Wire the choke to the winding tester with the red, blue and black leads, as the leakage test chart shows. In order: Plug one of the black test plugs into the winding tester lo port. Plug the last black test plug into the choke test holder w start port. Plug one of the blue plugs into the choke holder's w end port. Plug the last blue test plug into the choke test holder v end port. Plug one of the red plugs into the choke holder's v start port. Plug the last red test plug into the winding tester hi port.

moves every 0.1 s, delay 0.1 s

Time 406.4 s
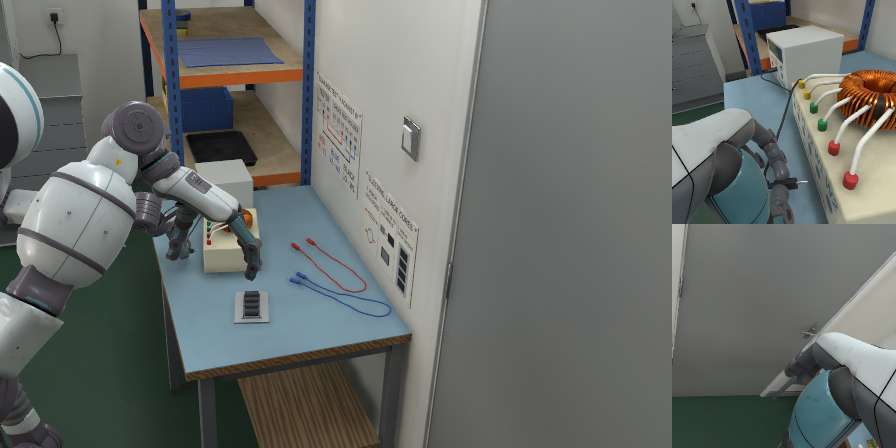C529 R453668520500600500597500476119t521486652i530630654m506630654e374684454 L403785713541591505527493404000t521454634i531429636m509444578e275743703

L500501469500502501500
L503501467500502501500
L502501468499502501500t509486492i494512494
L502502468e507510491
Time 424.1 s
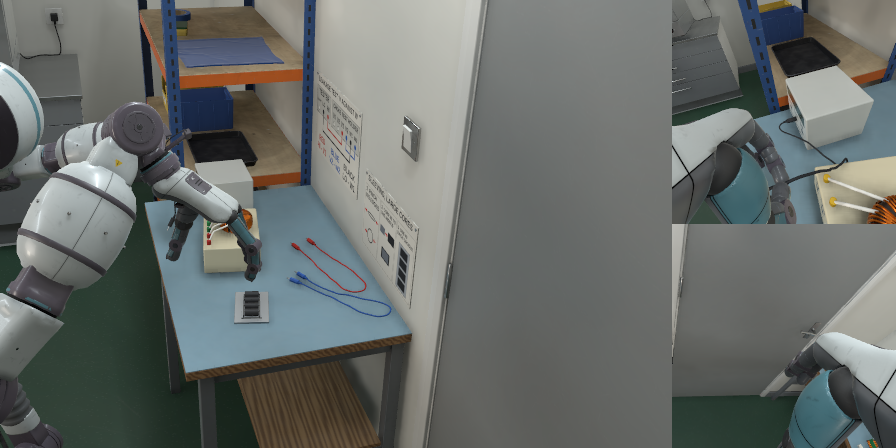C529 R453668520500600500597500476119t521486652i530630654m506630654e374684454 L397751744538593497534483408000t525452633i529435635m509444578e275726722

L503506504
L505512510
L506518516
L506519520501500500500
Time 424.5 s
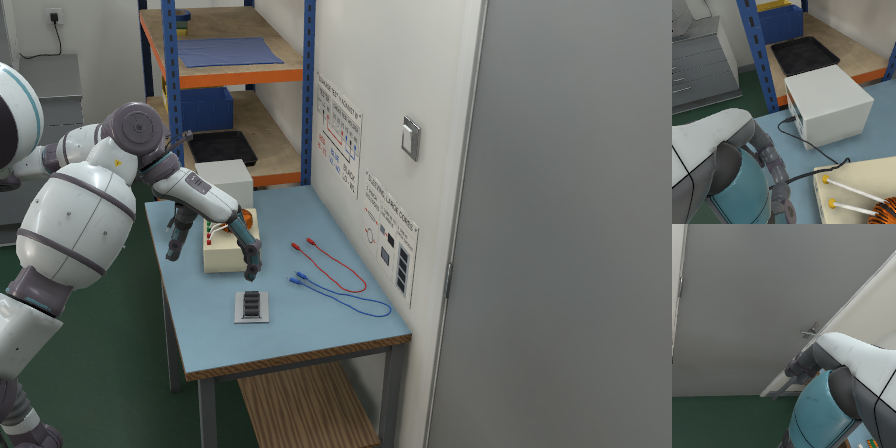C529 R453668520500600500597500476119t521486652i530630654m506630654e374684454 L398753746538593497534483408000t525452633i529435635m509444578e275726722

L503520522e499497502
L500518524502500500500e497497501
L497516525e496496501
L495514526
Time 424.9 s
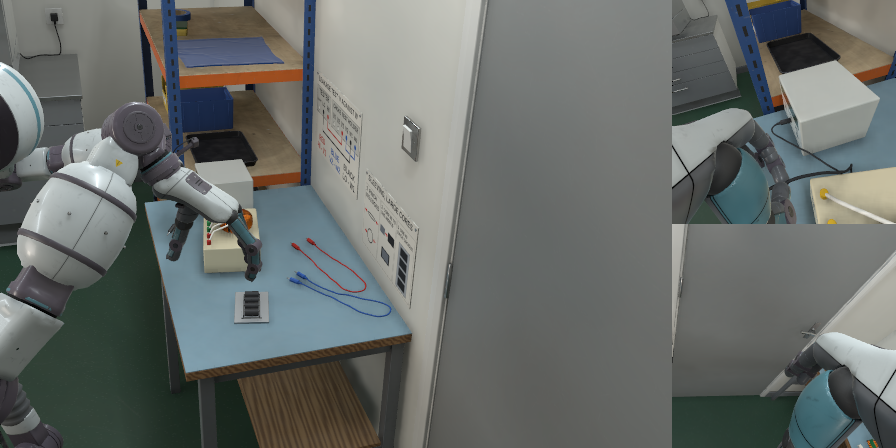C529 R453668520500600500597500476119t521486652i530630654m506630654e374684454 L400761755537593498534484407000t525452633i529435635m509444578e276726722

L493513526502500500500
L491514527
L490514526
L489513526501500500500e492496499
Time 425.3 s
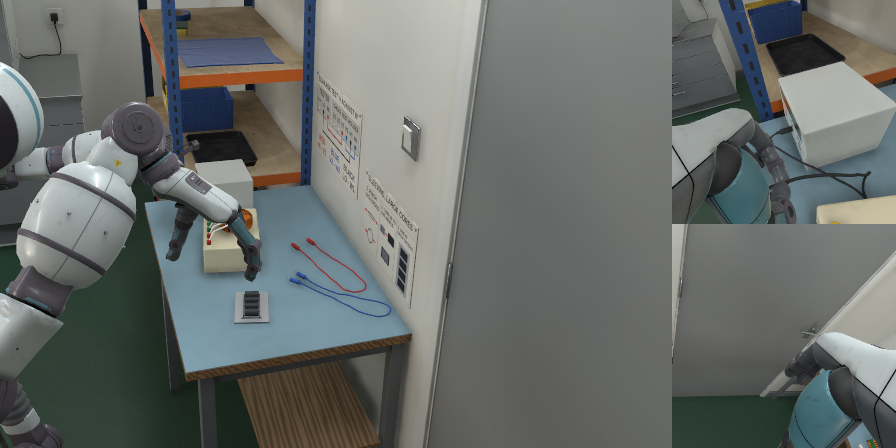C529 R453668520500600500597500476119t521486652i530630654m506630654e374684454 L398767765537593500534486407000t525452633i529435635m509444578e274725722

L488513524502500501500e492495500
L487514524e492496499
L485516522502499500500e492499496
L484515521
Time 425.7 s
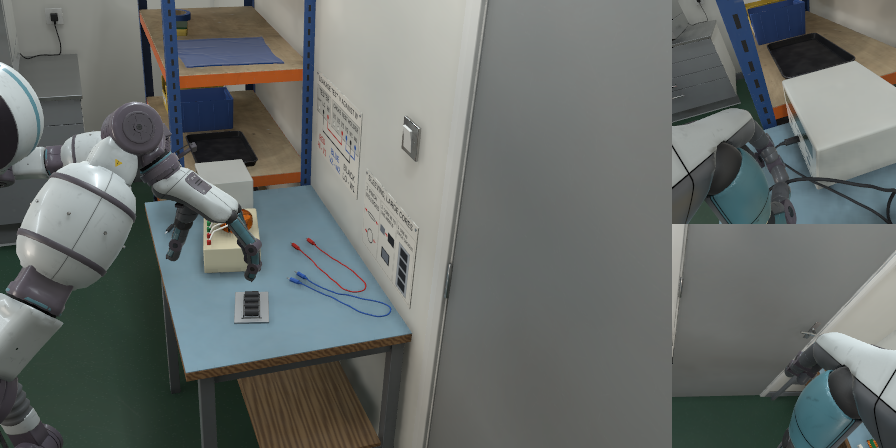C529 R453668520500600500597500476119t521486652i530630654m506630654e374684454 L394773776536593501534488407000t525452633i529435635m509444578e271724722

L483516519502500500500
L483515518
L484514514
L487511511
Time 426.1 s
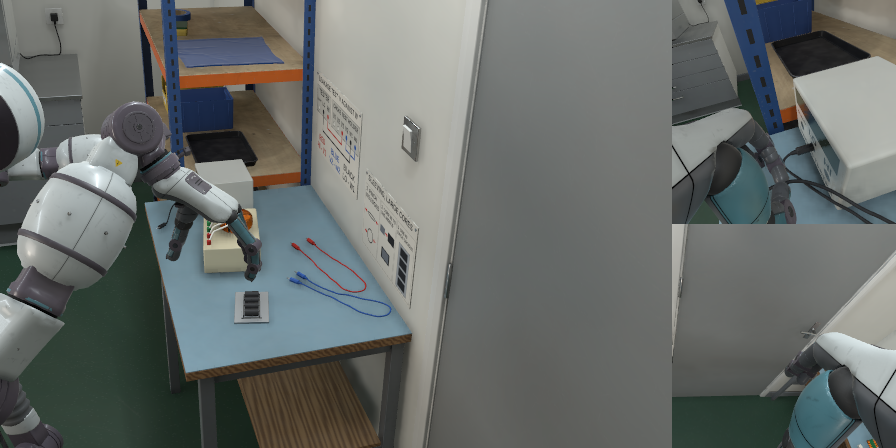C529 R453668520500600500597500476119t521486652i530630654m506630654e374684454 L388779784536593502534489407000t525452633i529435635m509444578e267724720

L493506506
hold
hold
hold
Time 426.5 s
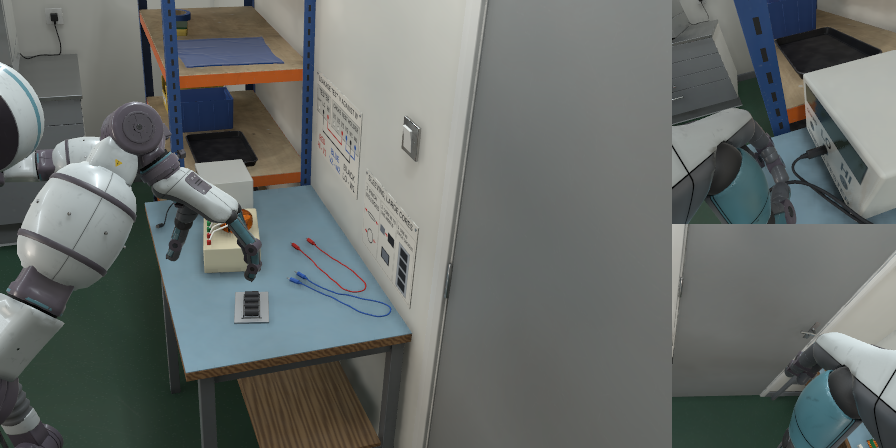C529 R453668520500600500597500476119t521486652i530630654m506630654e374684454 L384782787536593503534489407000t525452633i529435635m509444578e265724718

hold
hold
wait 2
L501499501
L505497503e505497506
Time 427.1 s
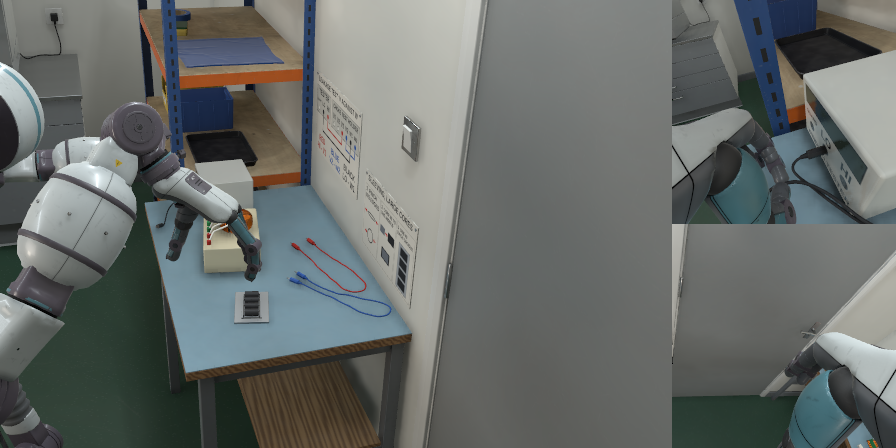C529 R453668520500600500597500476119t521486652i530630654m506630654e374684454 L384782787536593503534490407000t525452633i529435635m509444578e266724718

L510494506e510496510
L515492508e513496512
L517491508
L515493508500500501500
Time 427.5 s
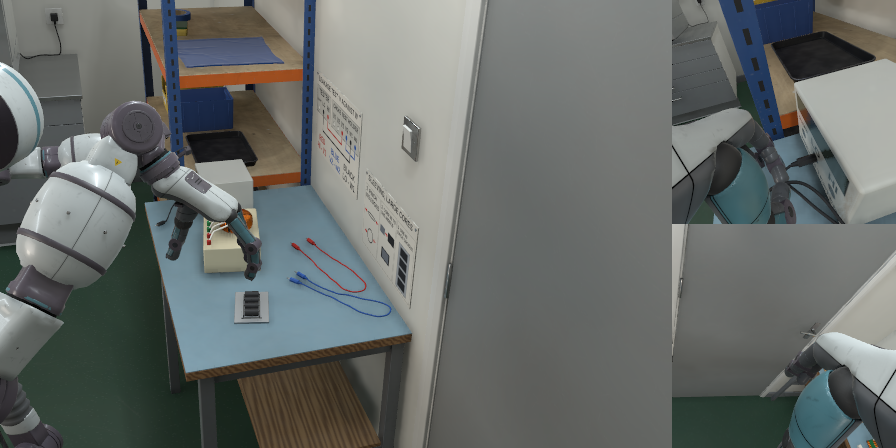C529 R453667520500600500597500476119t521486652i530630654m506630654e374684454 L389779790536593503534490407000t525452633i529435635m509444578e269723721

L512494506
L508496503
L502498501
hold
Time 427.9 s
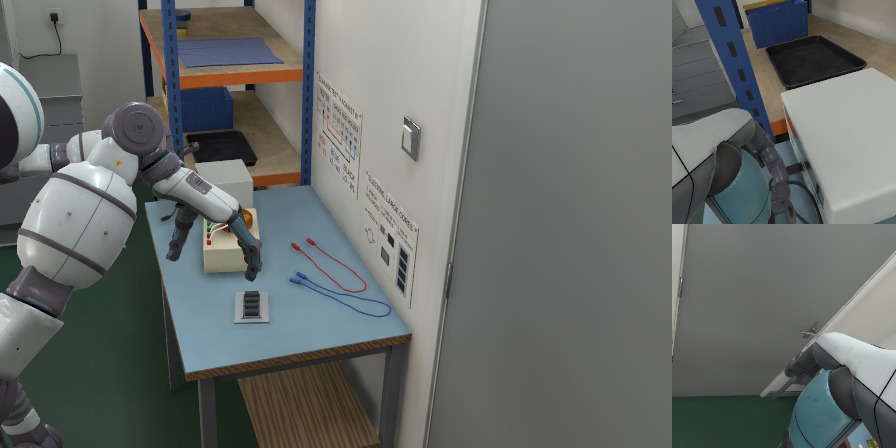C529 R453668520500600500597500476119t521486652i530630654m506630654e374684454 L393777791535593503534490407000t525452633i529435635m509444578e274722724

hold
hold
hold
Lt500494497i500506497m500500501
Lt500501499i499497499m500501506
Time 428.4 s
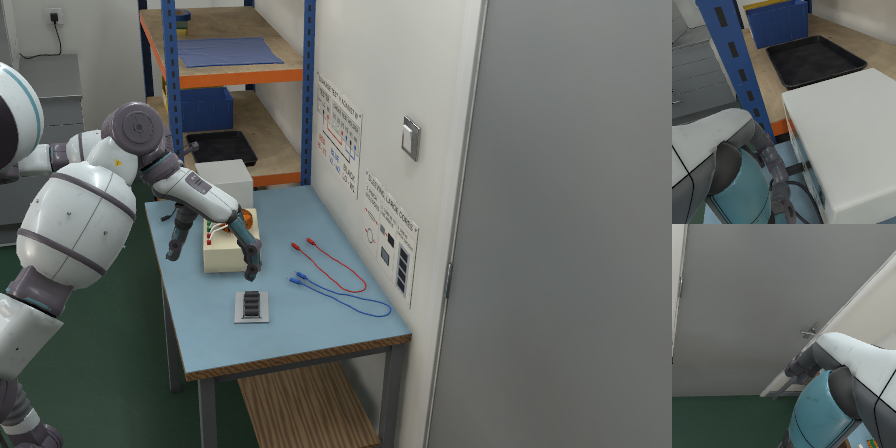C529 R453668520500600500597500476119t521486652i530630654m506630654e374684454 L393777792535593503534490407000t525452633i529435635m509444578e274722724

Lt499509500i498488500m500499509
Lt500511500i498485500m500501511
Lt500510501i498487501m499501509
Li499494500
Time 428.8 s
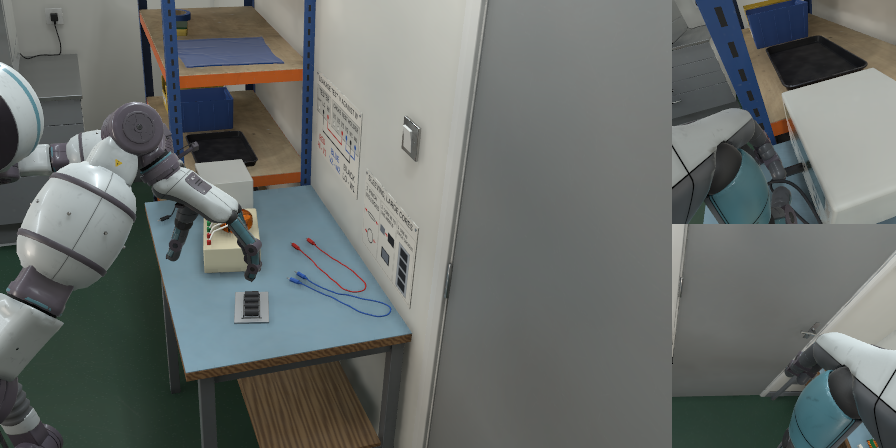C529 R453668520500600500597500476119t521486652i530630654m506630654e374684454 L393777792535593503534490407004t524460633i527425635m509444588e274722724

Lt500501500i500499500m500500502
hold
hold
hold
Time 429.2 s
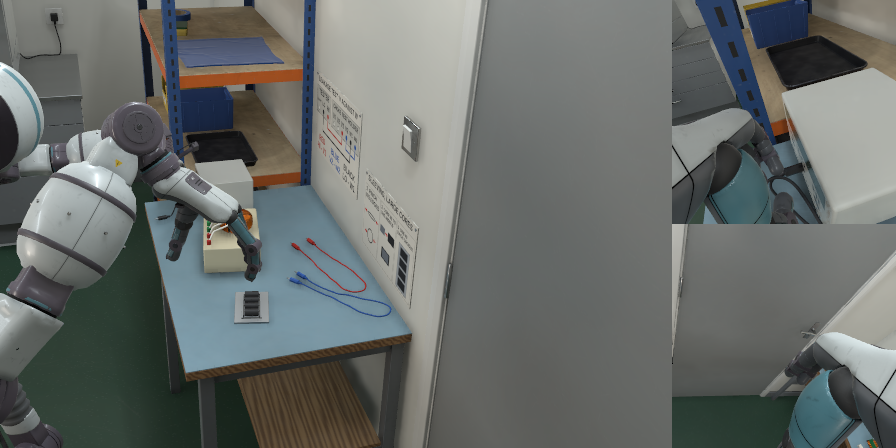C529 R453668520500600500597500476119t521486652i530630654m506630654e374684454 L393777792535593503534490407011t524464633i526419635m509446593e274722724

L499497500
L496492499
L492484498
L488478497e488490501
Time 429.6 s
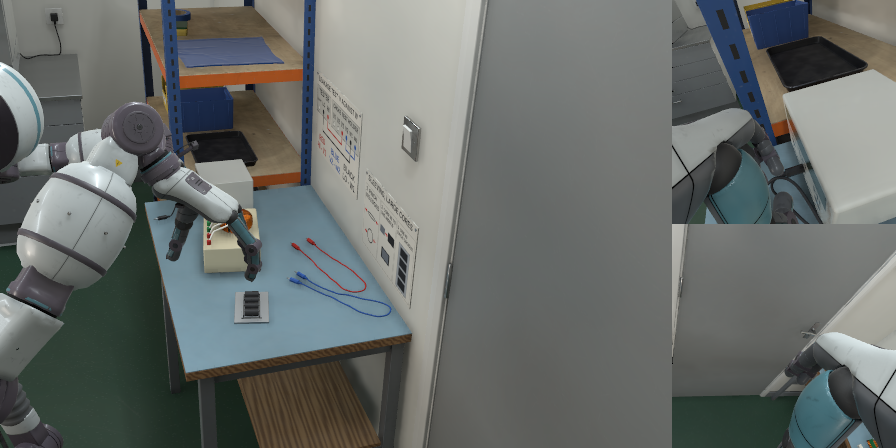C529 R453668520500600500597500476119t521486652i530630654m506630654e374684454 L392776791535593503534490407011t524464633i526419635m509446593e273722724

L487472497498504500500
L486467497495512501500
L488466498492521501500
L490471500491528503500
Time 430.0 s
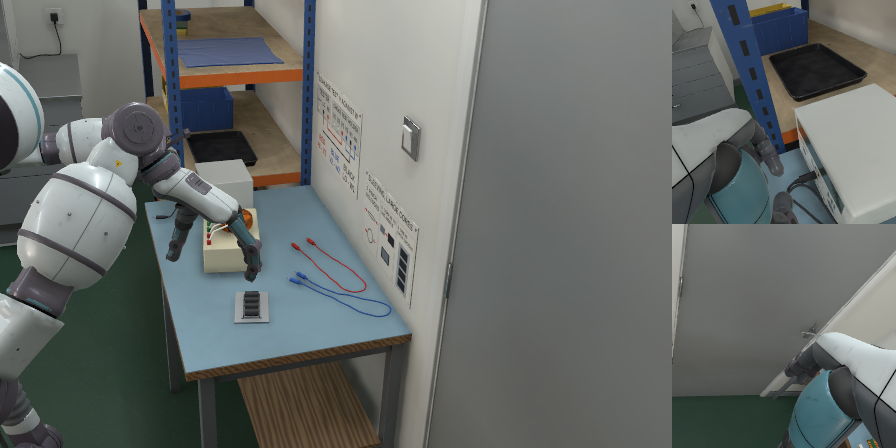C529 R453668520500600500597500476119t521486652i530630654m506630654e374684454 L387765790535594498528487405011t524464633i526419635m509446593e267716725

L492476501490531504500
L494478501490533505500e497481510
L495479501492533505500e502485510
L496479501494534505500e508492510
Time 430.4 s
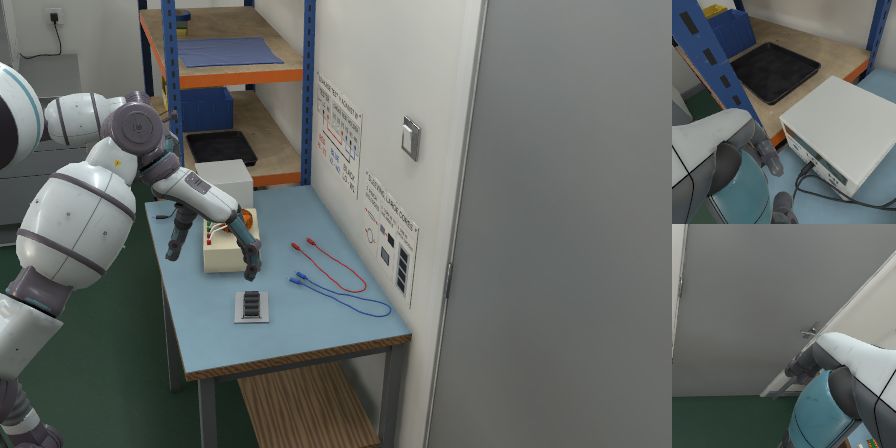C529 R453668520500600500597500476119t521486652i530630654m506630654e374684454 L383755789523594474489476404011t524464633i526419635m509446593e261705730

L496479501497532505500e511495510
L496481500499529503500e507495507
L496486501500524502500e505490508
L498489501500519502500
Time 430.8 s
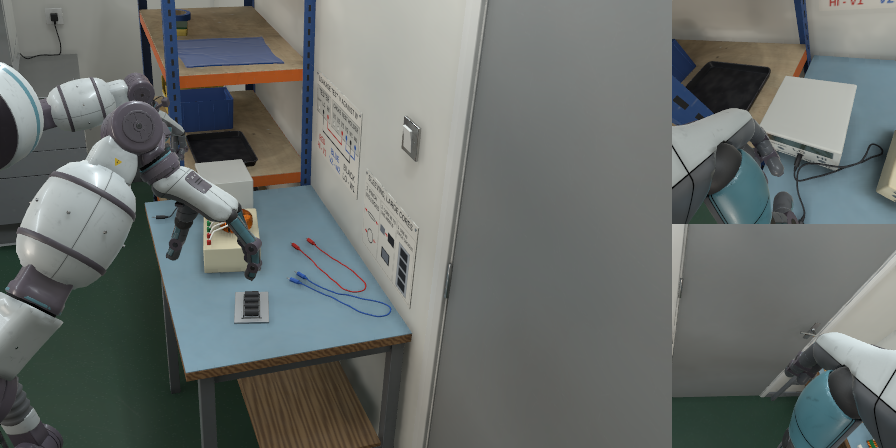C529 R453668520500600500597500476119t521486652i530630654m506630654e374684454 L380747788502593464451470418011t524464633i526419635m509446593e264702733

L501495502500516501500
L501505503501515501500
L502512503501518501500
L502516502502524501500
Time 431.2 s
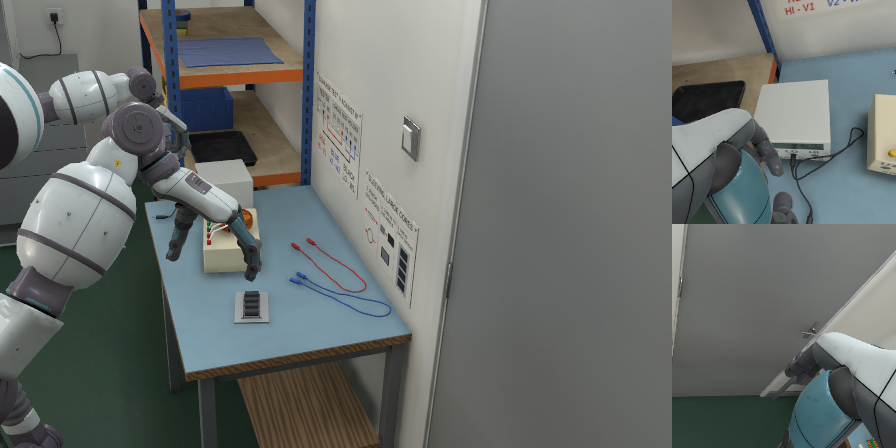C529 R453668520500600500597500476119t521486652i530630654m506630654e374684454 L379745789492594466432469433011t524464633i526419635m509446593e266698736

L503519501502529501500
L503521501503532501500
L503522500504533500500
L502523499504533497500
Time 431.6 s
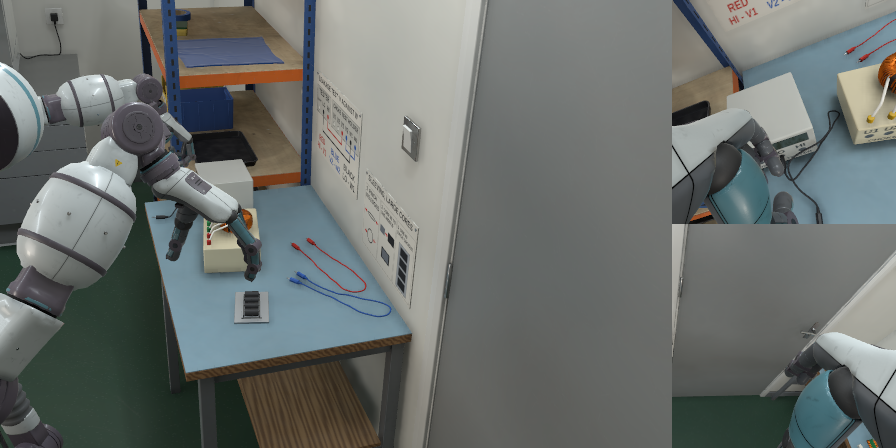C529 R453668520500600500597500476119t521486652i530630654m506630654e374684454 L379752790478594475412470462011t524464633i526419635m509446593e271698738

L501523499503533494500
L500523499502533492500
L500523499501533490500
L500523499500532490500
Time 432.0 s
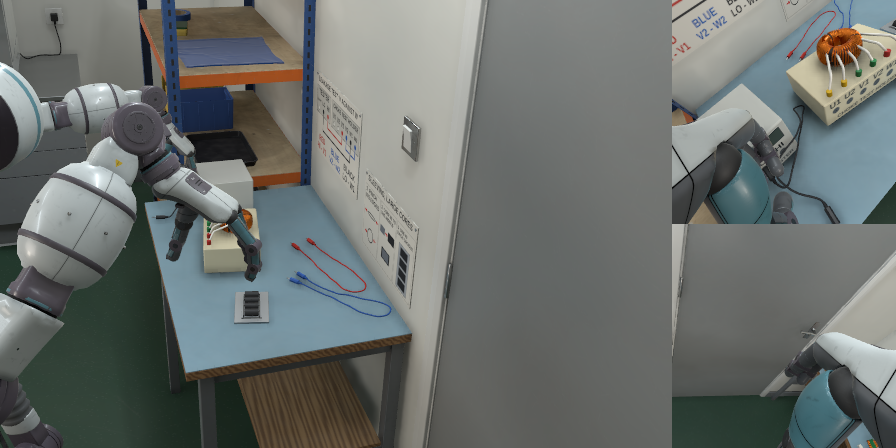C529 R453668520500600500597500476119t521486652i530630654m506630654e374684454 L380762791477597490403477505011t524464633i526419635m509446593e275701738

L500525499499528490500e514511501
L500527500498523492500
L499527500498516495500
L500523500
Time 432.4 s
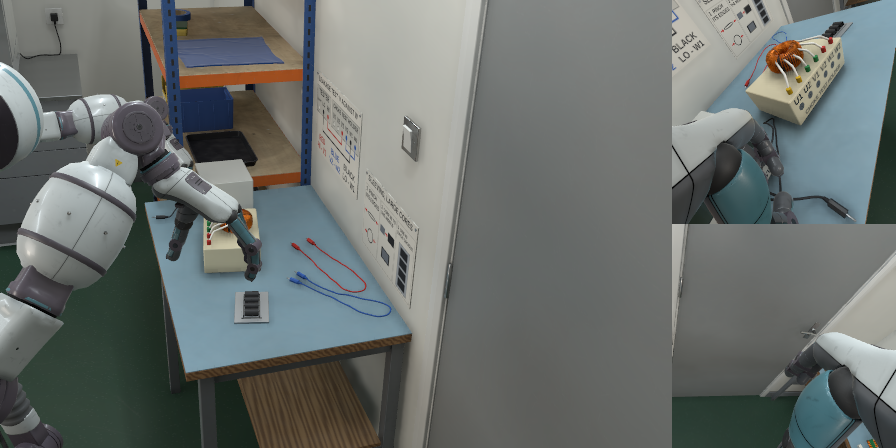C529 R453668520500600500597500476119t521486652i530630654m506630654e374684454 L380772790488599496410491543011t524464633i526419635m509446593e280706738

L500516500500502499500
hold
hold
hold
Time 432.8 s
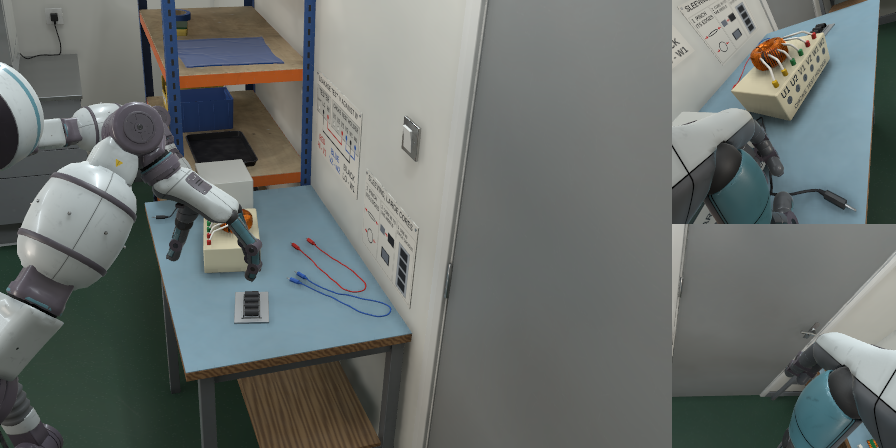C529 R453668520500600500597500476119t521486652i530630654m506630654e374684454 L380779791490599496413493550011t524464633i526419635m509446593e283709737

L500500500
L500500499500500501500
L498501493502500503500
L496502487504501506500
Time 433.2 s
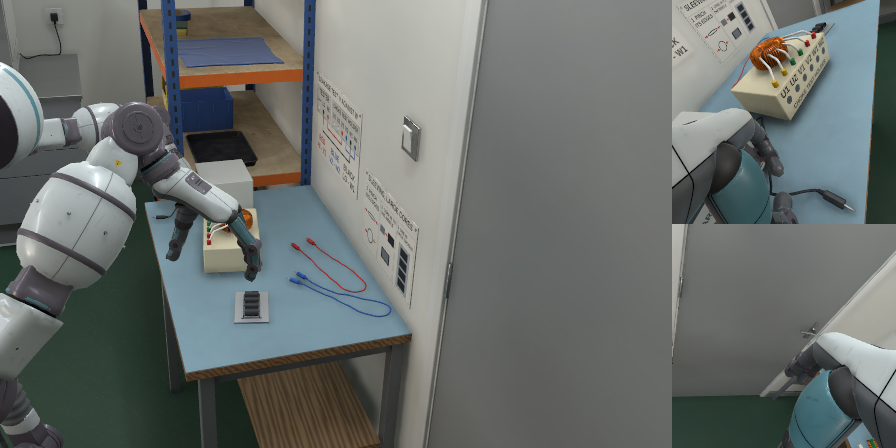C529 R453668520500600500597500476119t521486652i530630654m506630654e374684454 L380779790489599496414492550011t524464633i526419635m509446593e283709737

L494504482506508509500
L495504482506515510500
L495506485504522508500
L494508488500526506500
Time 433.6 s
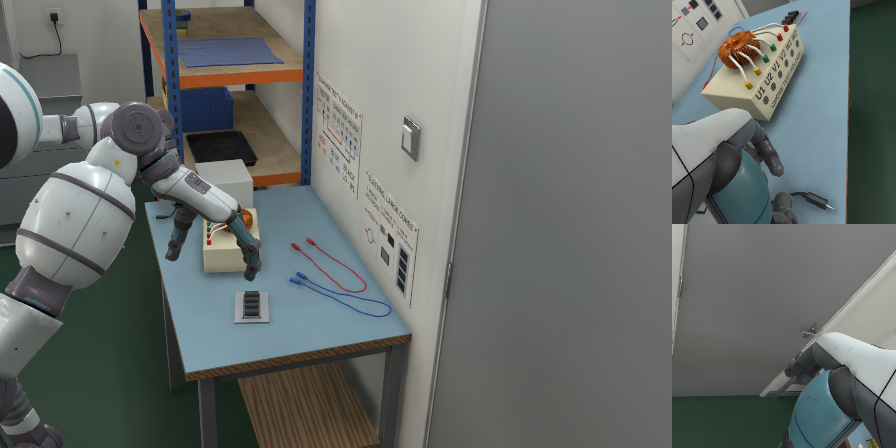C529 R453668520500600500597500476119t521486652i530630654m506630654e374684454 L377780784478597507423478560011t524464633i526419635m509446593e280705738

L493509493498529505500
L492510496497529504500
L493511499495528504500
L493512500493527504500e528490514
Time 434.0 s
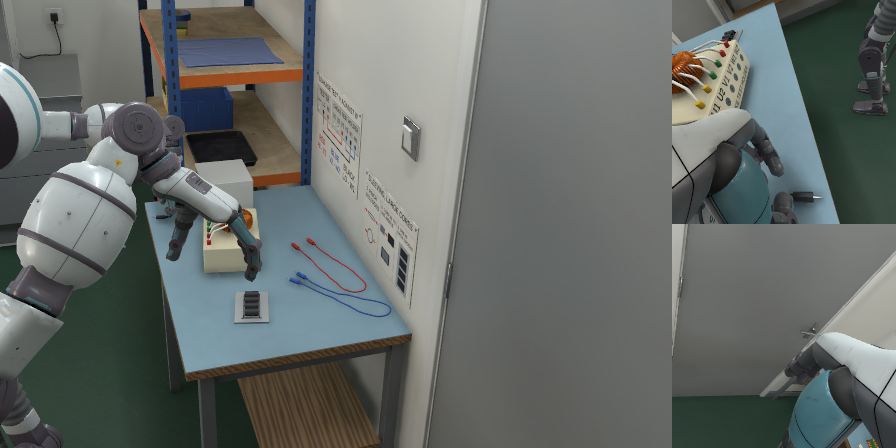C529 R453668520500600500597500476119t521486652i530630654m506630654e374684454 L374784782477596515454476585011t524464633i526419635m509446593e286701742

L495513501491526505500e533489514
L496514501490524505500
L499516502493517504500
L498518501497509502500
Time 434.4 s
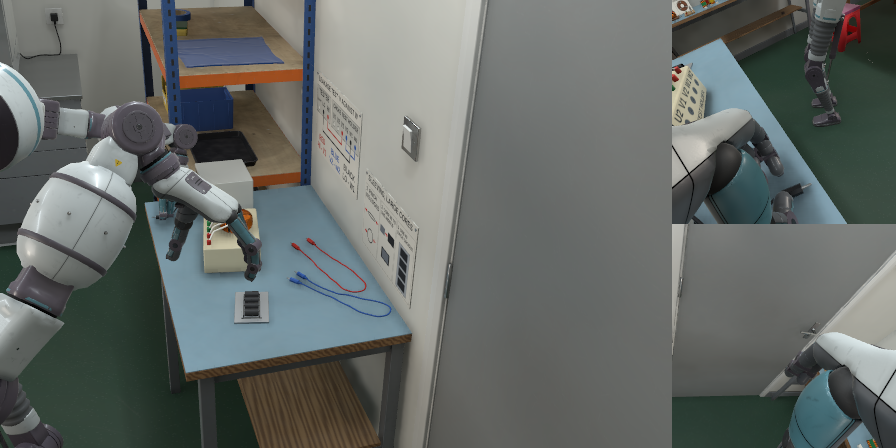C529 R453668520500600500597500476119t521486652i530630654m506630654e374684454 L372790782475596512488485598011t524464633i526419635m509446593e297698747

L498516500499503501500
L499510499
L500506500
hold
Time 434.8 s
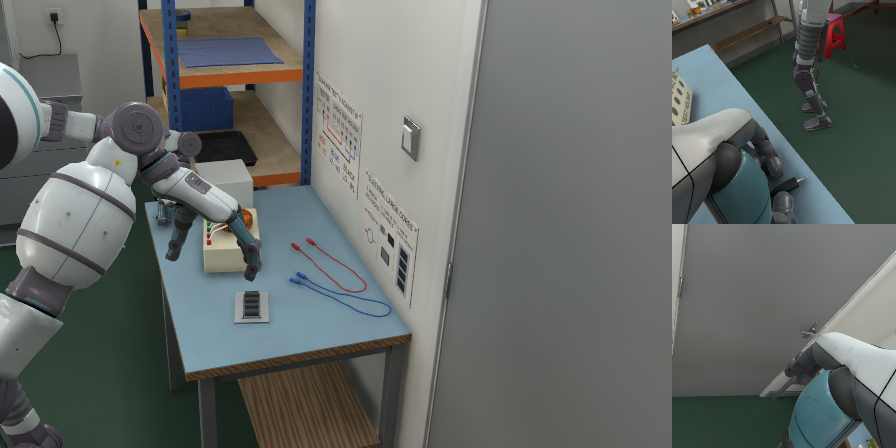C529 R453668520500600500597500476119t521486652i530630654m506630654e374684454 L371794782475596511493487599010t524464633i526421634m509446593e303699747

Li499498502
Li499497503
hold
Lt500497500i499501502
L500504502t500495500i500503502
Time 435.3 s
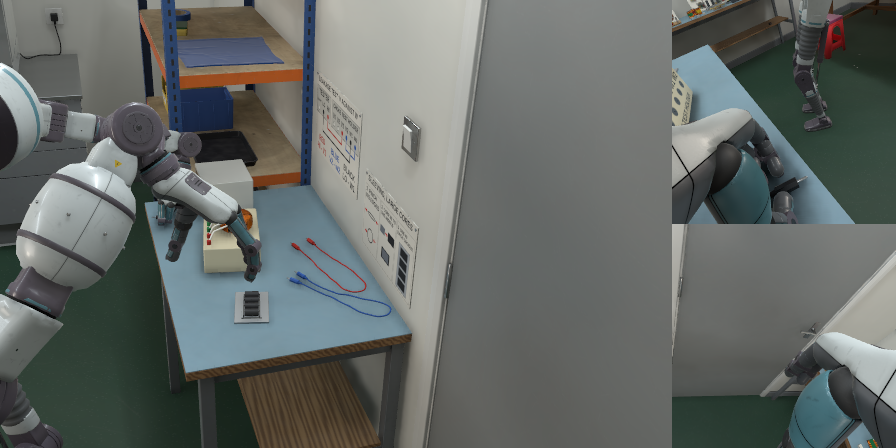C529 R453668520500600500597500476119t521486652i530630654m506630654e374684454 L371794782475596511493487599010t524464633i526421634m509446593e303699747

hold
L500504502t500500501i500503501
L499504502t500503500i500504501
Lt500503500
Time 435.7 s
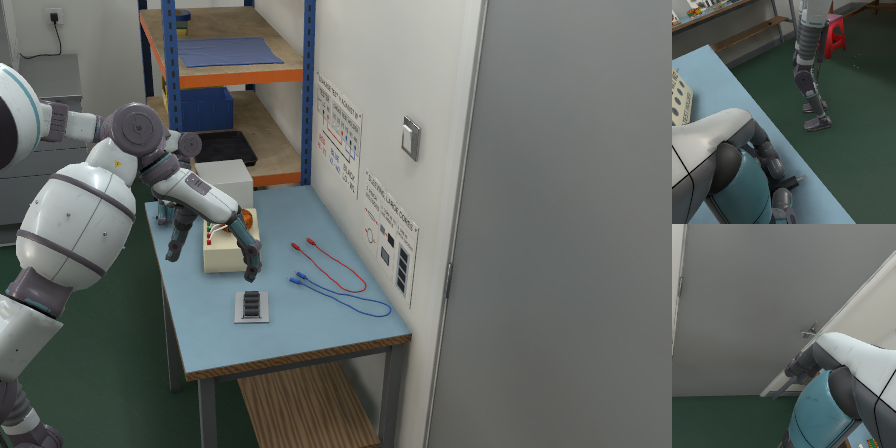C529 R453668520500600500597500476119t521486652i530630654m506630654e374684454 L372794782475596511493487599004t524460633i527424634m509446593e303699747

Li500503501
Li500503501
Li500504501
hold
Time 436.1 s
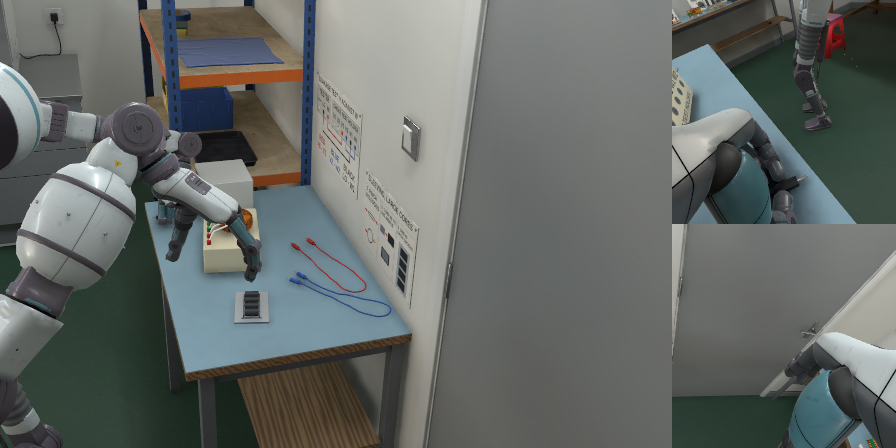C529 R453668520500600500597500476119t521486652i530630654m506630654e374684454 L372794782475596511493487599005t524462633i527428634m509446593e303699747

Li500504501
Li500504501
Lt500498500i500499501
Lt501492498i501503498m500500498
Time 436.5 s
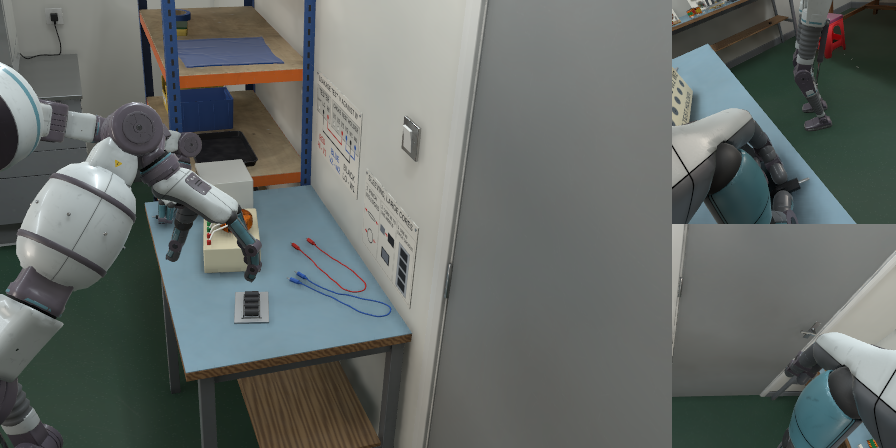C529 R453668520500600500597500476119t521486652i530630654m506630654e374684454 L372794782475596511493487599003t524463633i528433635m509446593e303699747

Lt502486495i502508495m500501496
Lt502484493i503512493
Lm500500496
Lt501485494i498513493m500500496
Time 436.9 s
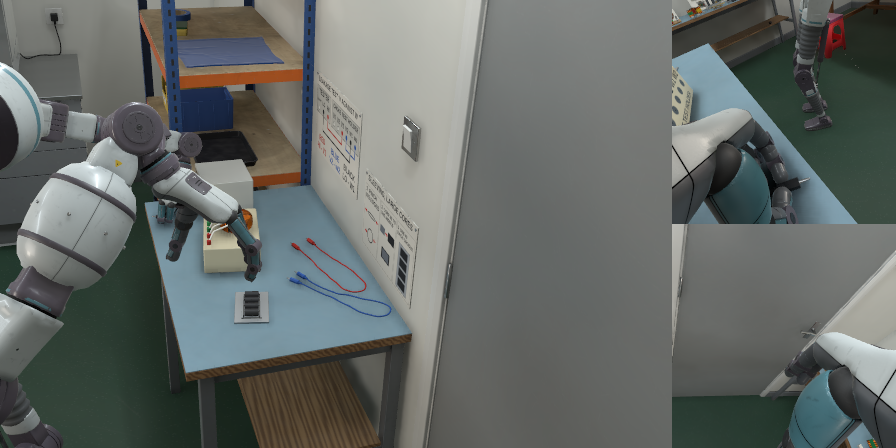C529 R453668520500600500597500476119t521486652i530630654m506630654e374684454 L372795782475596511493486599000t525459633i532433634m509446590e303699747

Lt504486494i494510495m500500496
Lm500500496
hold
Li497512493m500500496
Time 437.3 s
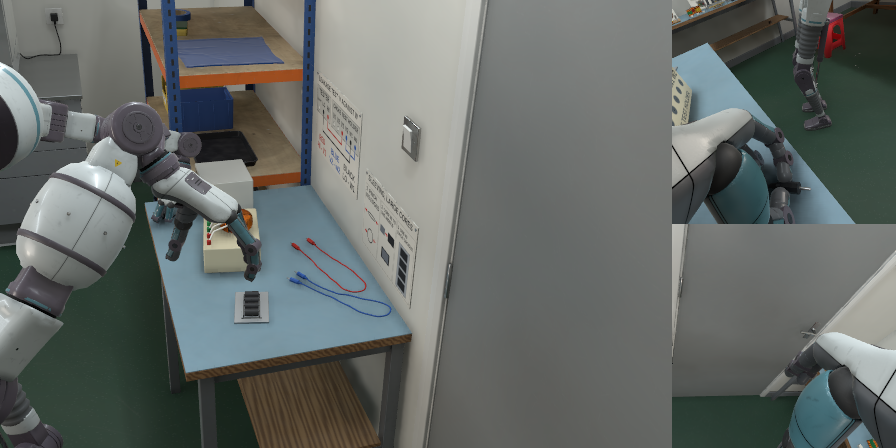C529 R453668520500600500597500476119t521486652i530630654m506630654e374684454 L371795782475596512493486599000t522458633i534435634m509446584e303699747

hold
Lt506486493i499512493m500499497
hold
hold
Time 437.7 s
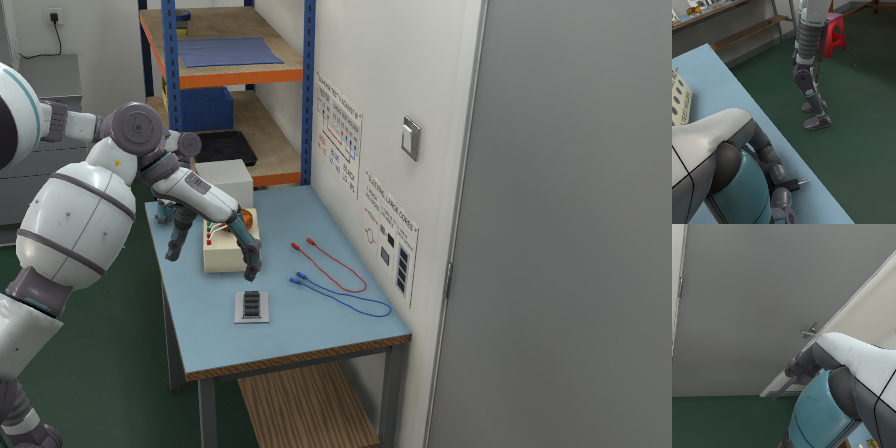C529 R453668520500600500597500476119t521486652i530630654m506630654e374684454 L371794782475596511493486599000t524459633i528434635m509446580e303699747

Li502512493m500499499
L500500499
L500493497
L502484494500499500500i495512492
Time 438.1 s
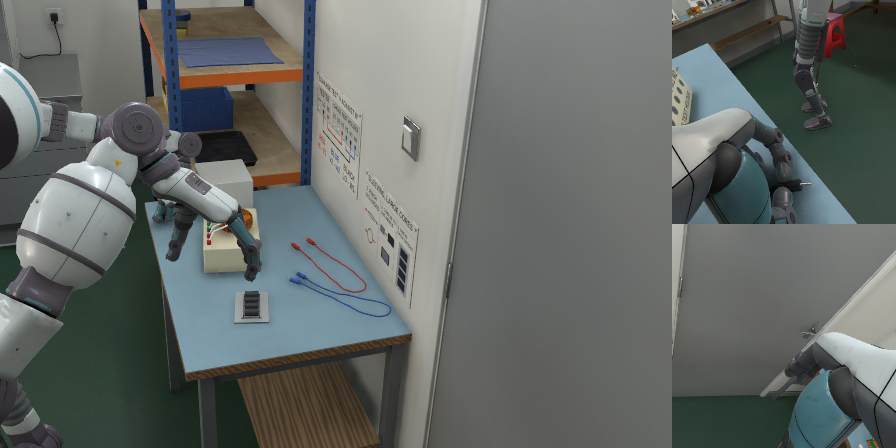C529 R453668520500600500597500476119t521486652i530630654m506630654e374684454 L372794782475596511493486599000t524459633i536435634m509444579e303699747

L505475490500498500500t505489495i494509494m500500499
L508474485500491500500t504493497i495505497
L513478481500480501500i499505497e485502496
L515485481499472501500t502492496i500507496e485507493
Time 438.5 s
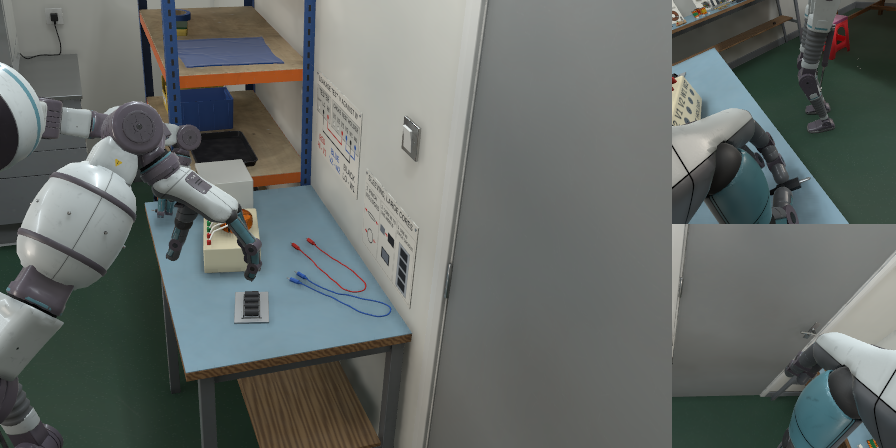C529 R453668520500600500597500476119t521486652i530630654m506630654e374684454 L373786778474596511488486598000t525459633i529433635m509444578e298697747

L514492483498468501500t502490496e484512490
L511498486498467500500t502489495i502510494e480515487
L510500487498467500500t502487494i502511493
L510499487498467499500t503486494i503512493
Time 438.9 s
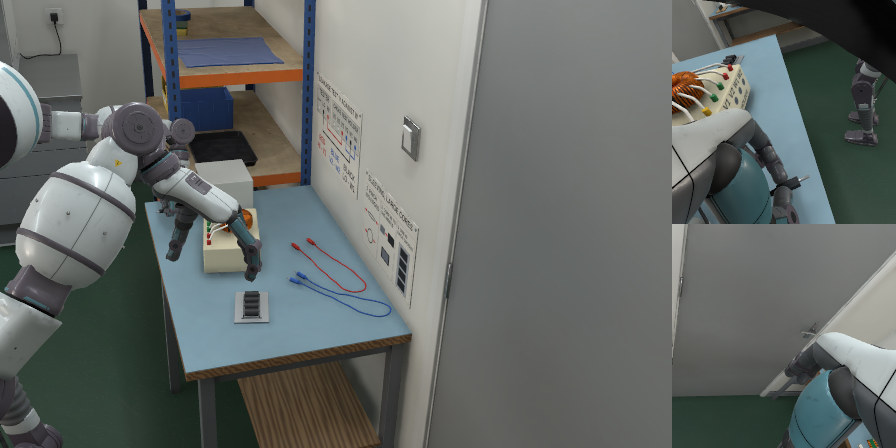C529 R453668520500600500597500476119t521486652i530630654m506630654e373684454 L378782770470595498449486585000t526458633i527433635m509444578e291701744

L510499486499467499500t503486493i503513492
L509499486499467499500t502485493i501515491
L509499486499467499500t502484493i499516491
L508499486498467499500
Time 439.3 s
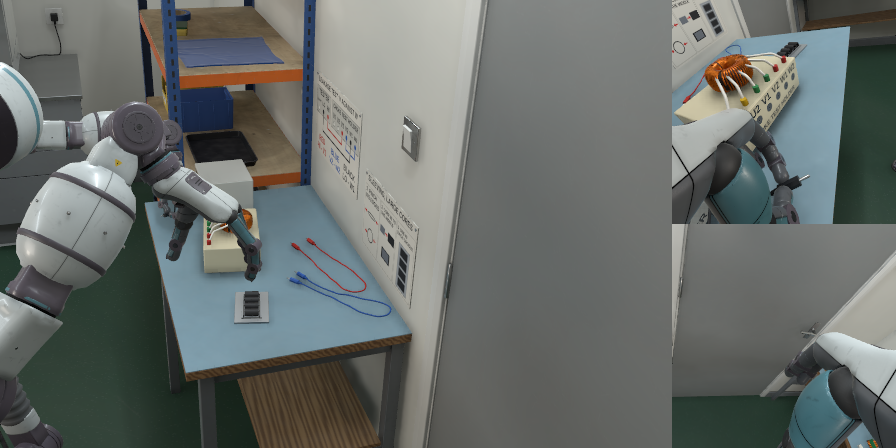C529 R453668520500600500597500476119t521486652i530630654m506630654e374684454 L383781764474595483417487554000t526458633i529433635m509444578e281708737

L508500485499467499500e471512478
L507500485499467498500
L507500484499467498500i502514490
L508499484499467498500
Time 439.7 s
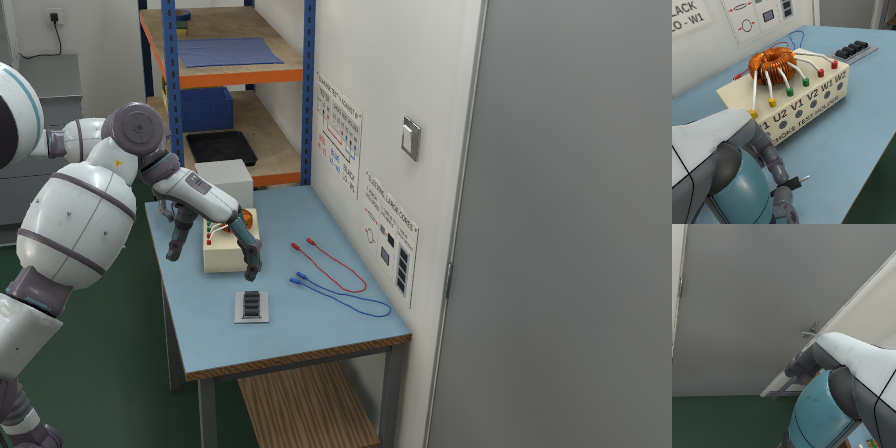C529 R453668520500600500597501476119t521486652i530630654m506630654e374684454 L386781757485595472401488511000t525458634i528433636m509444578e269713729

L508500484500467498500
L507501484500467498500
L507500483500467498500
L506500482500467498500e489533459
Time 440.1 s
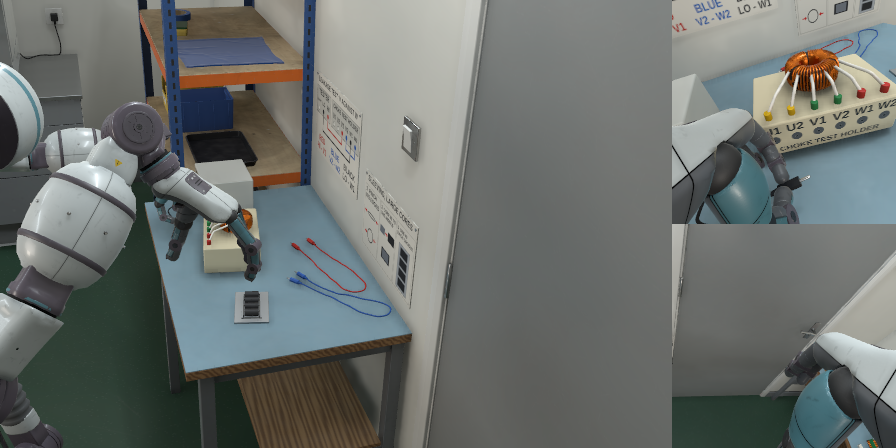C529 R453668520500600500597500476119t521486652i530630654m506630654e374684454 L390781750501595467406489466000t526458634i529433636m509444578e259718719

L506500481500468498500
L505501480500468498500
L506500480501467498500
L505501480501467499500
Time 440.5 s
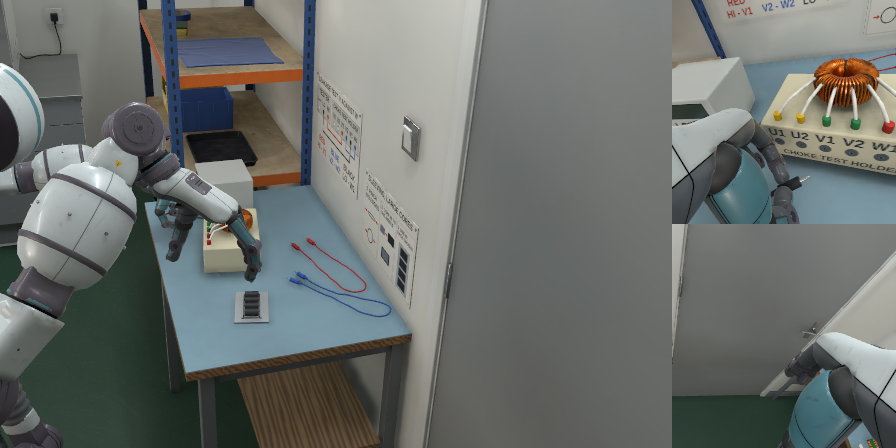C529 R453668520500600500597500476119t521486652i530630654m506630654e374684454 L392780743518594471430491429000t526458634i529433636m509444578e256732702

L505501479501467500500e514532461
L505501478501467500500e509515482
L504500479501467499500e508509492
L503501477501467499500e516513492
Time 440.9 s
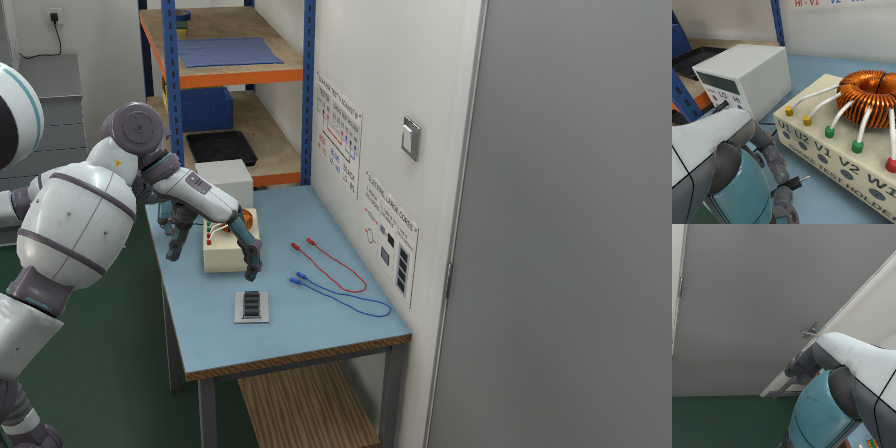C529 R453667520500600500597500476119t521486652i530630654m506630654e374684454 L395780735531593482470492405000t526458634i529433636m509444578e260746685

L505501472501468500500e521513499
L508501467501473500500e524513500
L508504462501482501500e522513496
L509508466500490501500e517510497
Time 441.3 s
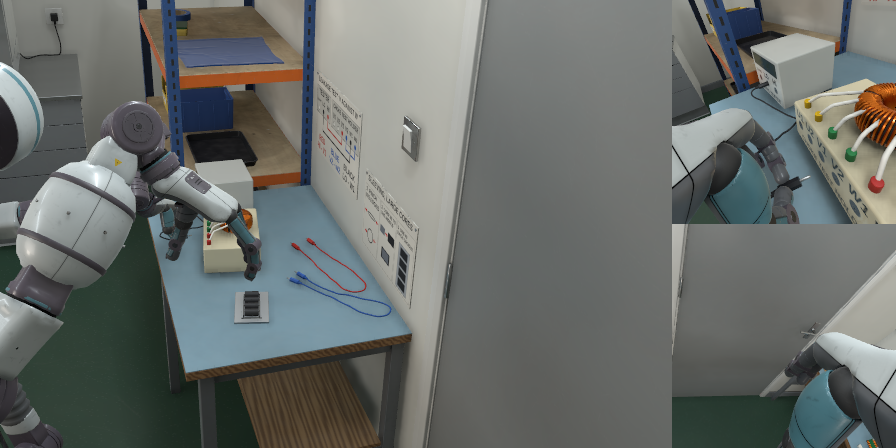C529 R453668520500600500597500476119t521486652i530630654m506630654e374684454 L396780726538593498512493401000t526458634i529433636m509444578e266750683

L509512479e512506500
L507511492
L503508498t502488494i501512492
Lt502492497i500508495
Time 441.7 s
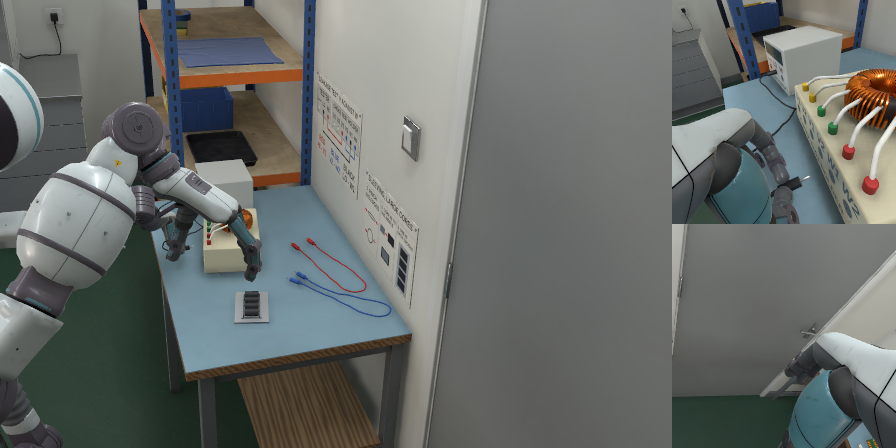C529 R453668520500600500597500476119t521486652i530630654m506630654e374684454 L399784716537593502521494403000t526458634i529433636m509444578e271754681

Lt502493497
hold
hold
hold
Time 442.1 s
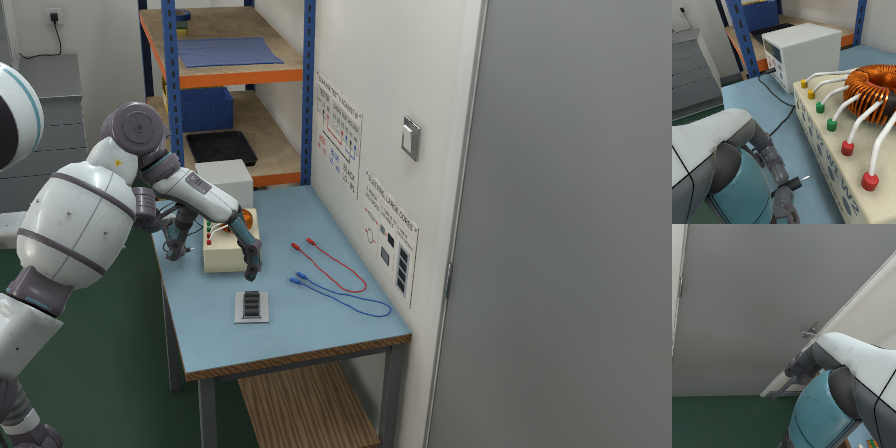C529 R453668520500600500597500476119t521486652i530630654m506630654e374684454 L399785716537593502521493402000t526459634i528433636m509444578e271754681

hold
L504499502500503503500
L508499503499506505500
L511499504499507506500t501491496
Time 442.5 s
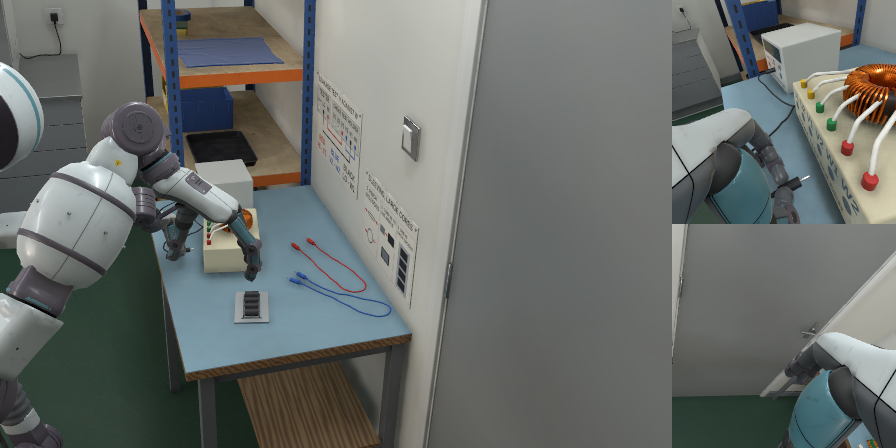C529 R453668520500600500597500476119t521486652i530630654m506630654e374684454 L400785716536593501520494402000t526459634i528433636m509444578e272754682

L510500504499507506500t501492497
L508500503499505505500
L505500502499504504500
L503499501
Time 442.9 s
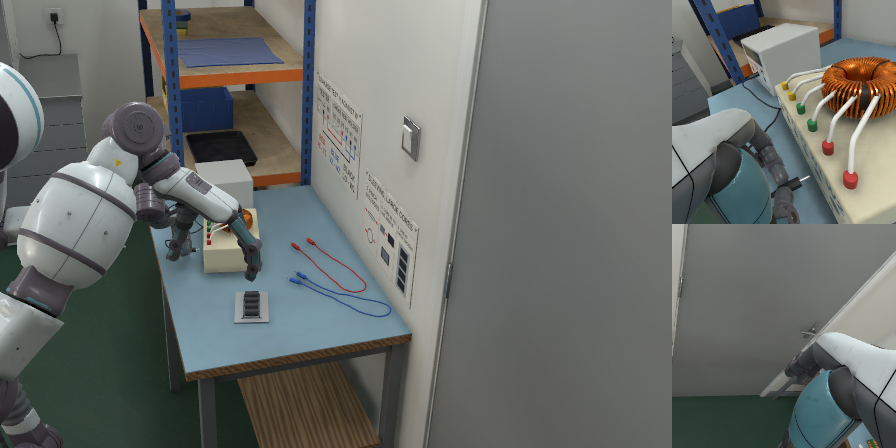C529 R453668520500600500597500476119t521486652i530630654m506630654e374684454 L403785718528596497512494401000t526459634i528433636m509444578e277753689

hold
L500500500
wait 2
L501500500
L502500500
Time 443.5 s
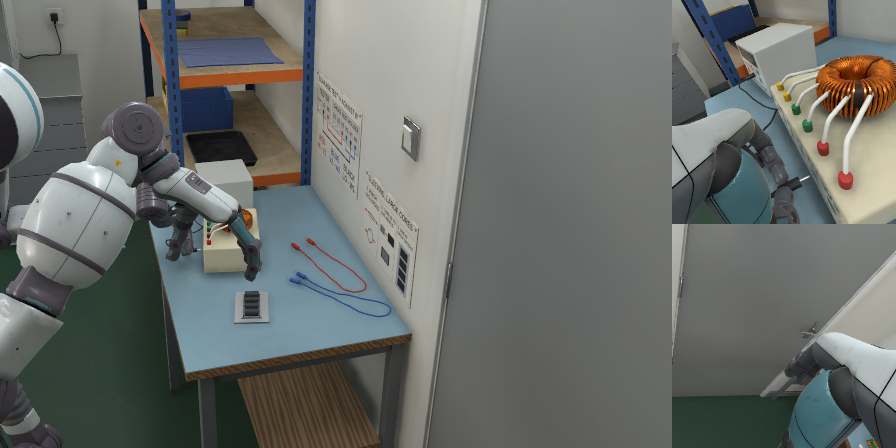C529 R453668520500600500597500476119t521486652i530630654m506630654e374684454 L404784718526596496510494401000t526459634i528433636m509444578e279752690

L503500500
L504501500
L504501501
L503500501
